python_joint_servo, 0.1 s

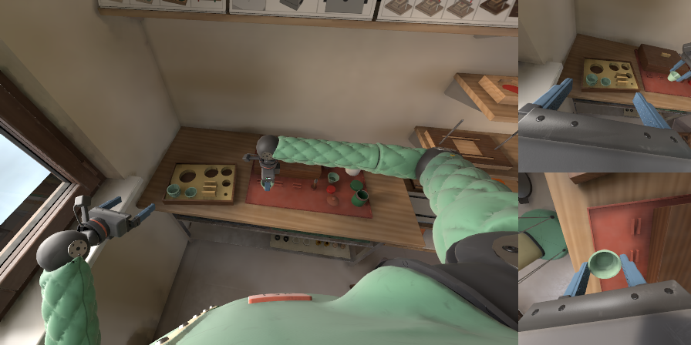R joints 49 46 -76 114 58 -87 -10, 615 -165 145, -1 0 -100, 97 -24 0, 55. L joints -20 12 15 141 43 -67 -23, 532 295 286, 78 -37 -51, -43 -90 0, 110. Torso joints 914. Base. Head -13 52. Camera 132 -18 866, 59 -14 -79, -22 -97 0
right.servo_j([0.848, 0.799, -1.318, 1.997, 1.007, -1.516, -0.177])
right.gripper.move(0.055)
left.servo_j([-0.350, 0.207, 0.257, 2.458, 0.746, -1.166, -0.409])
left.gripper.move(0.110)
torso.move(0.914)
base.move(0.000, 0.000, 0.000)
head.move(-0.226, 0.909)

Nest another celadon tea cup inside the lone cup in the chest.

right.servo_j([0.860, 0.712, -1.322, 1.956, 0.994, -1.546, -0.144])
right.gripper.move(0.051)
left.servo_j([-0.351, 0.207, 0.257, 2.458, 0.747, -1.166, -0.409])
head.move(-0.224, 0.908)
